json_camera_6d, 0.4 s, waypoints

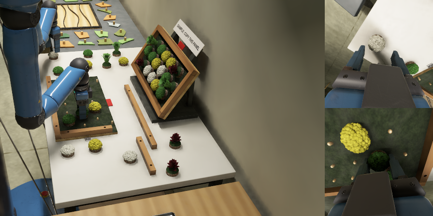R -350 19 1715, -8 83 56, 31 55 -78, 52. L -594 -328 2143, -8 83 55, 74 42 -53, 72. Base. Camera 1027, 8 -83 -55
{"right": {"position": [-0.350, 0.019, 1.715], "rotation": [0.949, -0.112, 0.296, 0.307, 0.550, -0.777], "gripper": 0.052}, "left": {"position": [-0.594, -0.328, 2.143], "rotation": [0.668, -0.369, 0.647, 0.740, 0.420, -0.525], "gripper": 0.072}, "base": [0.000, 0.000, 0.000]}

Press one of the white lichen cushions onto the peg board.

{"right": {"position": [-0.350, 0.023, 1.719], "rotation": [0.949, -0.112, 0.295, 0.307, 0.551, -0.776], "gripper": 0.040}, "left": {"position": [-0.597, -0.308, 2.164], "rotation": [0.668, -0.369, 0.647, 0.740, 0.421, -0.524], "gripper": 0.072}, "base": [0.000, 0.000, 0.000]}
